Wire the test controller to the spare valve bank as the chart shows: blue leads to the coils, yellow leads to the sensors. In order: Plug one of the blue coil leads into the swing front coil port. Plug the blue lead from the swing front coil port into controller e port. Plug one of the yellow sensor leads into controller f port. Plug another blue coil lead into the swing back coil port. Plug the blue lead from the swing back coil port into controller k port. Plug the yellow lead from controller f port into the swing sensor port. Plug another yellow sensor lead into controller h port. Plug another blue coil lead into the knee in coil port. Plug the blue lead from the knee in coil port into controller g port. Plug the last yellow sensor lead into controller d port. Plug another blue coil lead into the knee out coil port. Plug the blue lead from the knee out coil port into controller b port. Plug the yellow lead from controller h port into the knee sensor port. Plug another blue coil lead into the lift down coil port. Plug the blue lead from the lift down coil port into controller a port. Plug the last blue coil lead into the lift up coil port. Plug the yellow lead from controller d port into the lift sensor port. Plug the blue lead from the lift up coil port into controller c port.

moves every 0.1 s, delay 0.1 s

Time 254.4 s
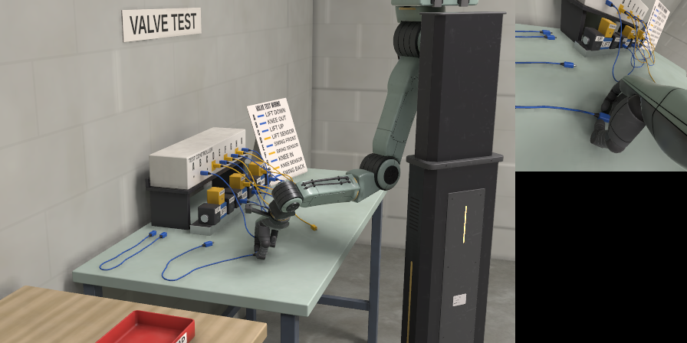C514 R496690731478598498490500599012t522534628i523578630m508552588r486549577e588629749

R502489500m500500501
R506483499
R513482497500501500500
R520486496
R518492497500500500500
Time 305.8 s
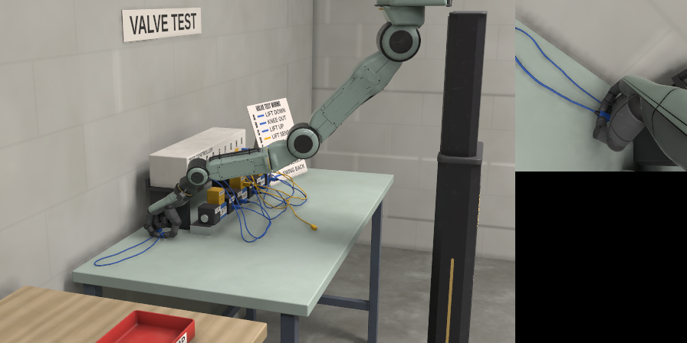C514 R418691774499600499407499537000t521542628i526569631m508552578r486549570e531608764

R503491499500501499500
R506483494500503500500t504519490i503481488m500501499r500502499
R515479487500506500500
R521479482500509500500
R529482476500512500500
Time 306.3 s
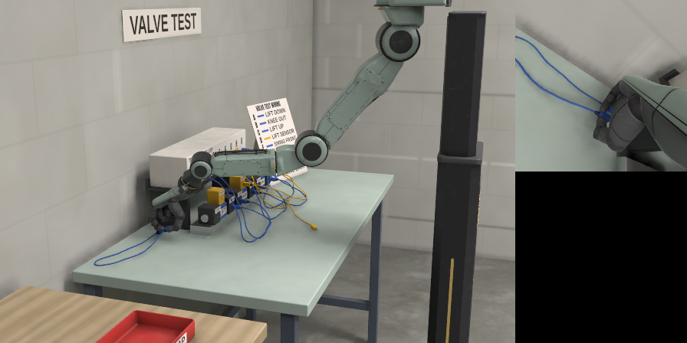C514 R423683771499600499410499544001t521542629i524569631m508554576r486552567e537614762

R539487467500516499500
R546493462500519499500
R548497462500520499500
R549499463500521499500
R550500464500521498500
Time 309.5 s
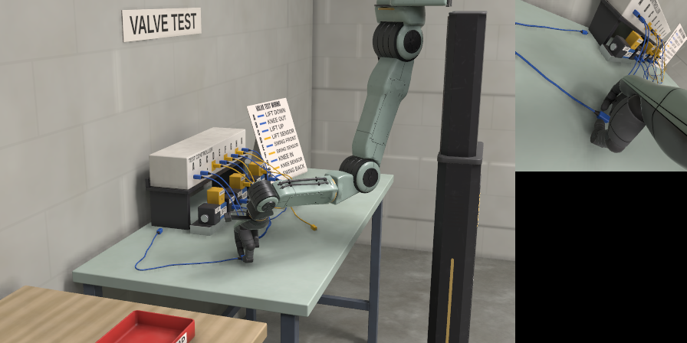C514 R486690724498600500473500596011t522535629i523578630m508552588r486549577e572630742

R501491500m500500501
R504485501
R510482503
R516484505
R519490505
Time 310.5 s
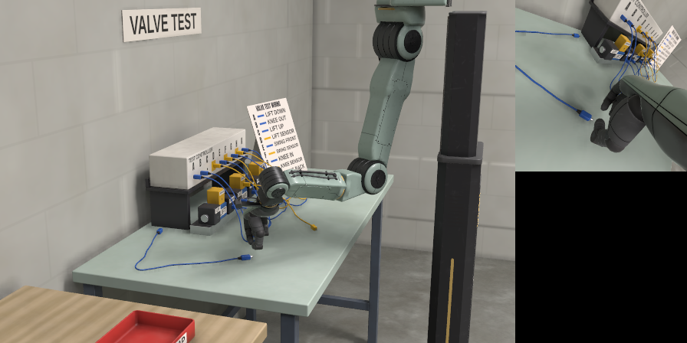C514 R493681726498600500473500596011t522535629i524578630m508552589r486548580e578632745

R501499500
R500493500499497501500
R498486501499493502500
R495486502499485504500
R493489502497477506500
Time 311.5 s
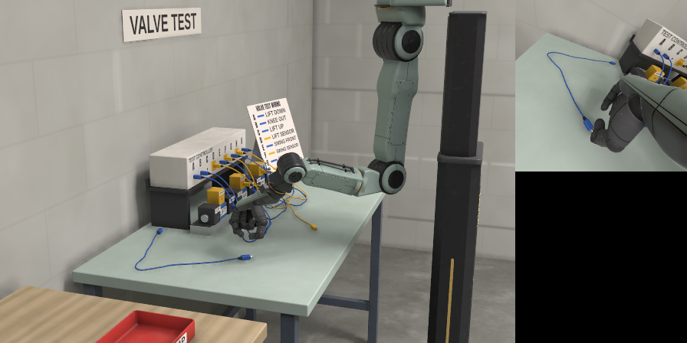C514 R487675727490598485422501562011t522535629i524578630m508552589r486548580e594635757

R493503502493474505500
R494503502493476504500
R494503502493477503500
R494503502493477502500
R494502501494477501500
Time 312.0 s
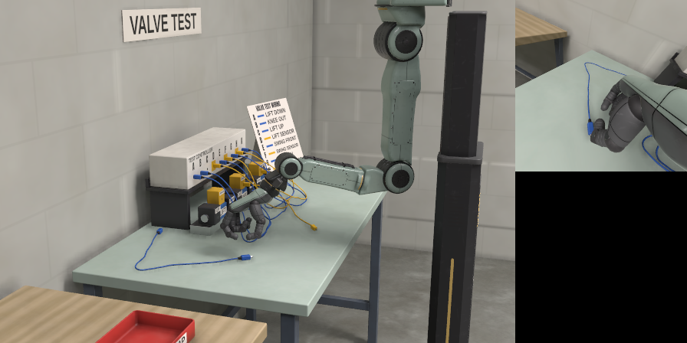C514 R484676728495595469401501517011t522535629i524578630m508552589r486548580e601635760

R494502501494477501500
R495503501494475500500
R495502500495473499500
R495500500495471499500
R495499499496469498500
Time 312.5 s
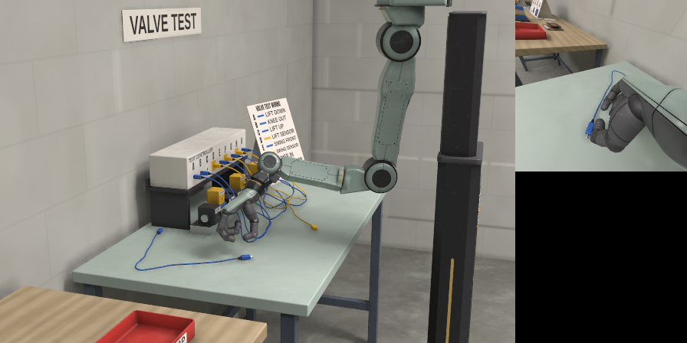C514 R482677727513591461405500468011t522535629i524578630m508552589r486548580e590635760

R496498499497469498500
R496497499498469498500
R494496499499468498500
R492496499500468498500
R491499499500471498500
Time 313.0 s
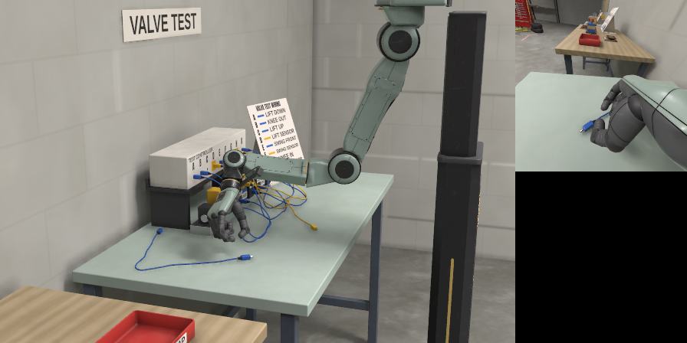C514 R480676727536589472440499420011t522535629i524578630m508552589r486548580e563628763

R492501499500475498500
R494502500500477499500
R496506500500479499500
R499511500500484499500
R502513500500490500500
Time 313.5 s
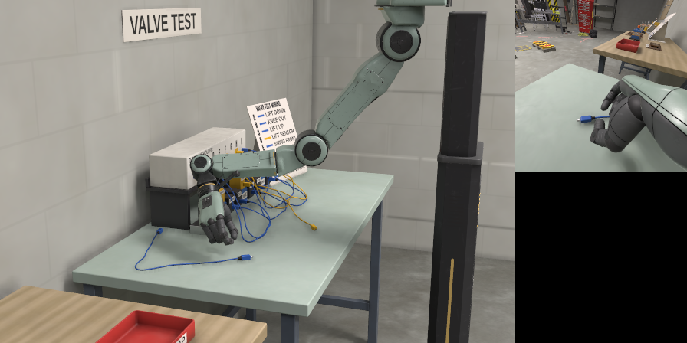C514 R478678728547588491482500402011t522535629i524578630m508552589r486548580e537614762

R504511500
R503505499501499500500
hold
hold
hold
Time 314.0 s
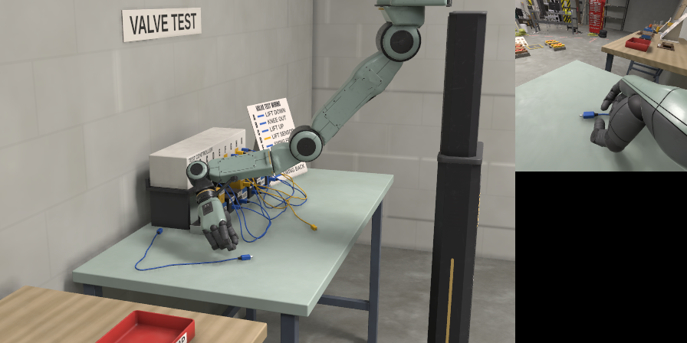C514 R479682728548588495489500401011t522535629i524578630m508552589r486548580e533610761

hold
hold
R506502497500496502500
R511505494500493503500
R513508493500491503500
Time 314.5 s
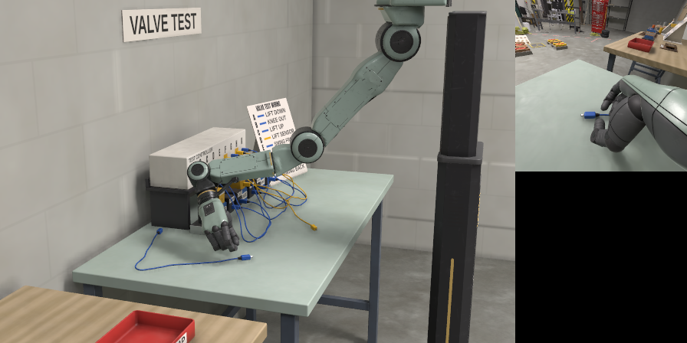C514 R480683727546589497493500400011t522535629i524578630m508552589r486548580e534611760

R513511493500491503500
R510512494500493503500
R506512496500496502500
R503512498
R501511500
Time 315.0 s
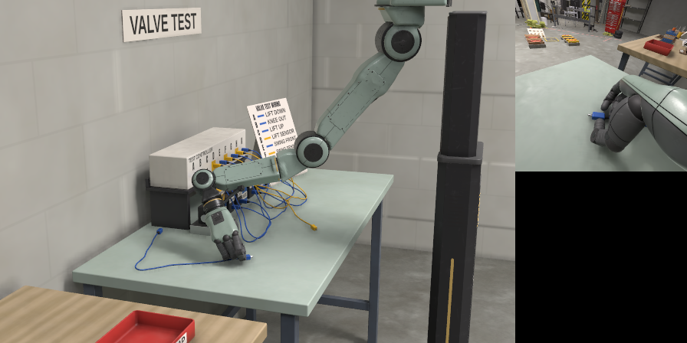C514 R486689724542591502505500400011t522535629i524578630m508552589r486548580e537613757

hold
hold
R501503500t498499501
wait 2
Rt499502501i500497501
Rt499504501i500496501
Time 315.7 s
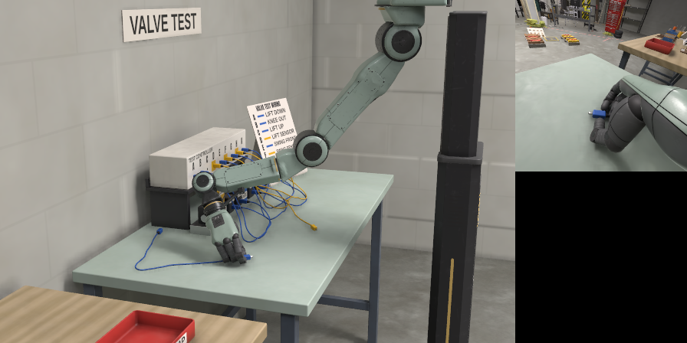C514 R485691724542591502505500400010t523536628i524577630m508552589r486548580e536613757

Ri500495500
Rt499503500i501495500
Ri501495500
Ri500495500
Rt499500499i500498499
Rt500507496i501492495m500500497r500501497
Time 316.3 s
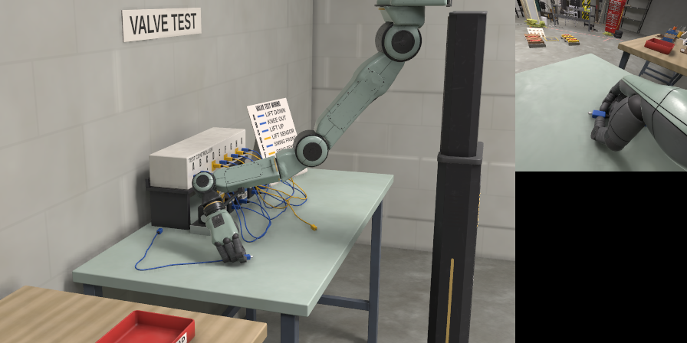C514 R485691724542591502505500400003t524539628i524570630m508552589r486548580e536613757

Rt501515493i503487492m500500496r500500496
Rt501516493i503486492m500500496
Rt501517493i503484492m500500496r500500497
Rm500500496r500500497
Ri502483491m500500496r500500497
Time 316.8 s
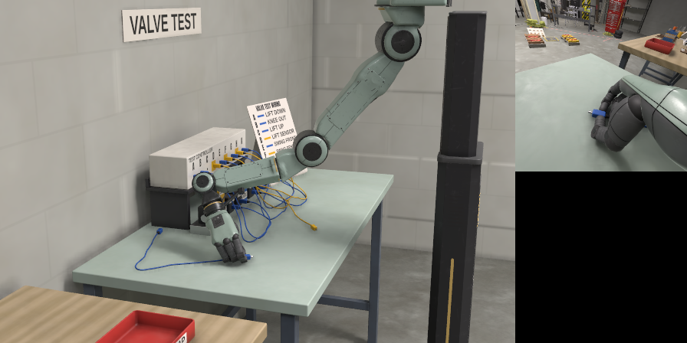C514 R485691724542591502505500400001t524541627i526569630m508552584r486548575e536613757

Rt501517492m500500496r500501497
Rm500500496r500501497
hold
R501502500m500501498r500501497
R500497500
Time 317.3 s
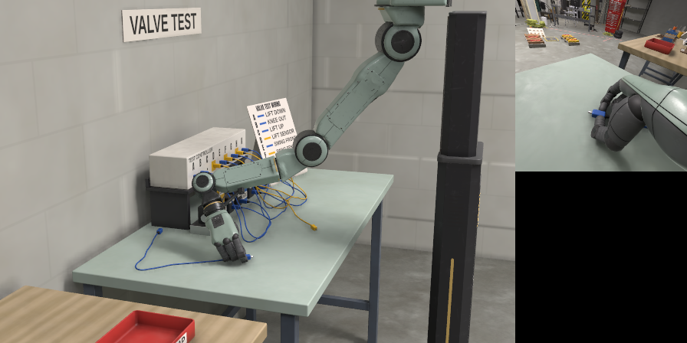C514 R485691724542591502505500400000t524541628i527569630m508552578r486549571e536613757

R499488501500502499500
R495475502499508497500t501515492i501485491m500501499r500502498
R491464505499516495500t500512494i500487493m500501498
R487459508499522493500t501514493i502485492
R485460508498526491500t501516491i503484490
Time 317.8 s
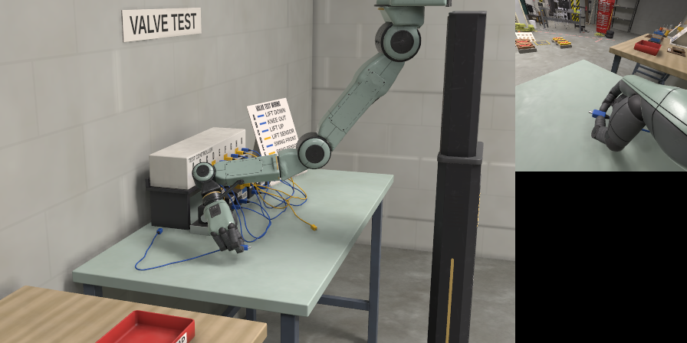C514 R483681725545589496492500400002t523541628i524569631m508554576r486552567e539615759

R484463508496528490500t502517491i502483489
R483465509495529491500t502519490i498482489m500500501
R483466509494529491500
R484465509493529492500
R484465508493529493500
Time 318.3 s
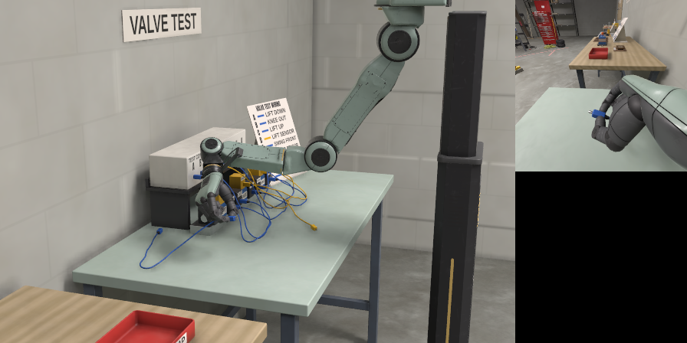C514 R474659728549580464443498418002t523541629i524569631m508554576r486552567e546619766

R484465508492529494500
R484464508491529495500
R484463507490529495500
R484461508490529496500
R485460507490528498500
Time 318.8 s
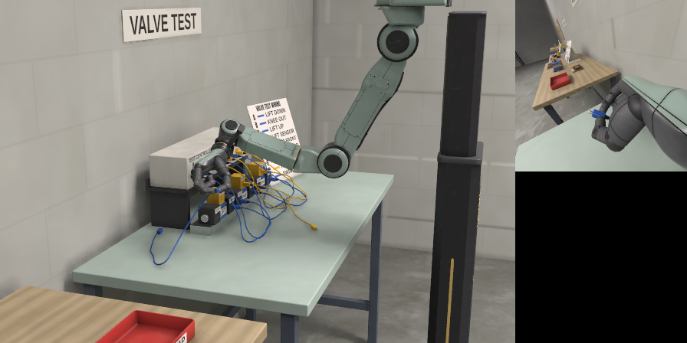C514 R464639731527567431408498461002t523541629i524569631m508554576r486552567e557625769

R485459506490528500500
R484458506490528500500
R484458506490528501500
R484458506491528502500
R485459506491527503500
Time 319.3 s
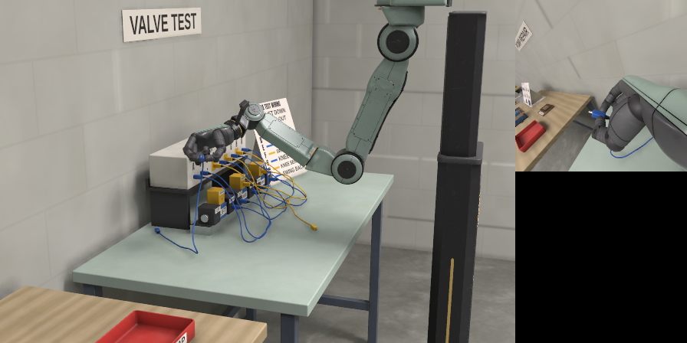C514 R454615734486553416401497514002t523541629i524569631m508554576r486552567e567630766

R486461505492526505500
R486464504493525505500
R486467504493524505500
R487469504494523506500
R488472504496521506500
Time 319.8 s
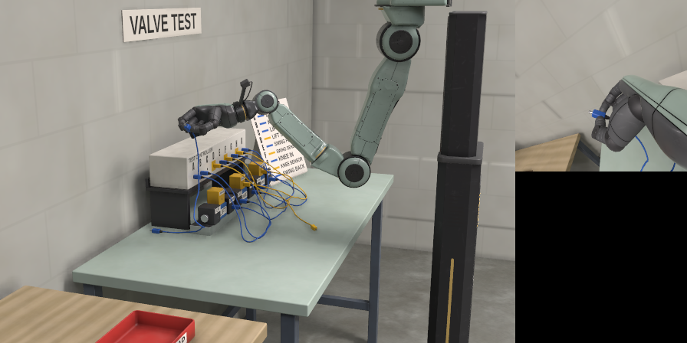C514 R444594738444538427420496559002t523541629i524569631m508554576r486552567e570631761

R488474504496520506500
R488475503496520506500
R488476503497521506500
R488477503498521506500
R487477503498521506500
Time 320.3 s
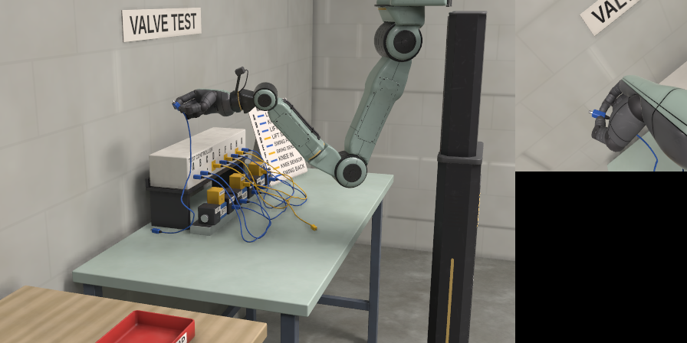C514 R437579742416525452449494586002t523541629i524569631m508554576r486552567e564628754

R487477504498521506500
R487476504499521507500
R486475504500522507500
R485474504500524507500
R485471504501525507500
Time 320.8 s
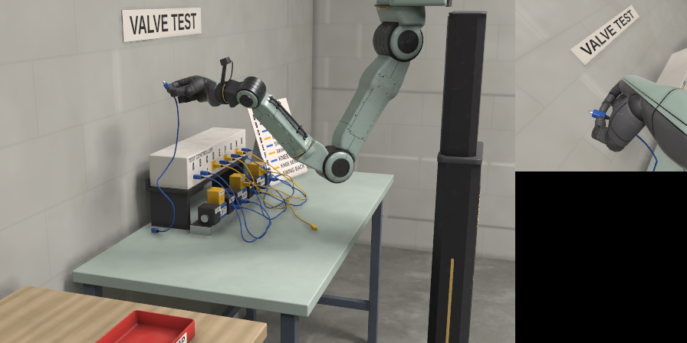C514 R429565746402513488487492599002t523541629i524569631m508554576r486552567e551621743

R484469504502525507500
R484467504502524507500
R486465504503523507500
R488464504503521506500t502515493i503485491m500500499
R492463502503518505500t502512495i502488493
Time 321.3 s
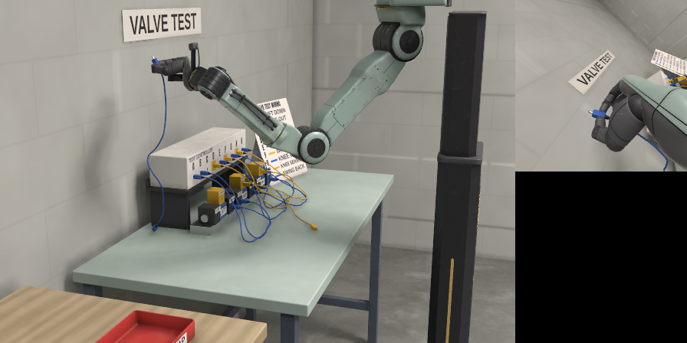C514 R421547750406499534534490594002t523541629i524569631m508554576r486552567e531602731

R495461500502514504500t502509497i501491495
R500464497501510502500t502509496
R505468495501506501500
R510474491
R514481488500500501500
